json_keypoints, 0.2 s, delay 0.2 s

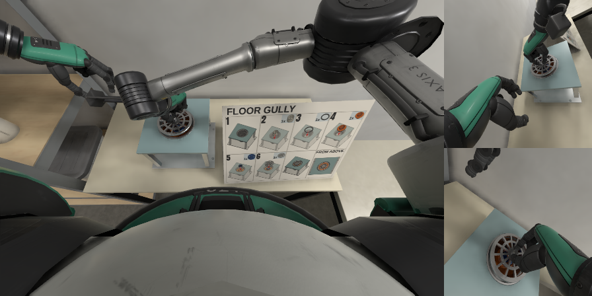R 375 156 187, 0 0 -100, 100 -3 0, 1, tips 16 35 124, 16 58 125, 7 45 62, -10 43 55, -22 42 51. L 401 341 273, 0 0 -100, -50 87 0, 47, tips 15 -16 125, 24 -78 125, 6 -78 125, -10 -40 66, -21 -39 60. Base. Head 0 62. Camera 82 1 572, 43 0 -90, 0 -100 0
{"right": {"points": [374.5, 156.0, 307.3, 364.5, 156.4, 187.2, 385.6, 155.8, 187.3], "thumb": [16.0, 35.3, 123.5], "index": [15.8, 57.7, 125.4], "middle": [6.6, 45.1, 62.5], "ring": [-10.0, 43.2, 55.5], "little": [-21.9, 42.1, 50.5]}, "left": {"points": [400.5, 341.4, 393.1, 384.0, 370.5, 273.0, 417.6, 312.3, 273.1], "thumb": [14.8, -15.7, 124.7], "index": [24.2, -77.7, 125.1], "middle": [6.0, -78.0, 125.4], "ring": [-10.1, -40.3, 65.8], "little": [-21.1, -39.1, 59.7]}, "base": [0.0, 0.0, 0.000], "head": [0.000, 1.080]}

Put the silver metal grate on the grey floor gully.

{"right": {"points": [371.3, 153.6, 301.7, 365.3, 153.8, 181.4, 385.9, 154.0, 182.1], "thumb": [20.0, 61.2, 111.6], "index": [20.7, 30.9, 112.3], "middle": [6.5, 44.4, 62.8], "ring": [-9.9, 42.7, 55.7], "little": [-21.6, 42.1, 50.5]}, "left": {"points": [400.5, 341.0, 393.6, 384.0, 370.1, 273.5, 417.5, 312.0, 273.6], "thumb": [15.0, -15.2, 124.7], "index": [24.2, -77.9, 125.1], "middle": [6.0, -78.1, 125.4], "ring": [-10.2, -40.3, 65.7], "little": [-21.6, -38.9, 59.2]}, "base": [0.2, 0.0, 0.000], "head": [0.001, 1.079]}
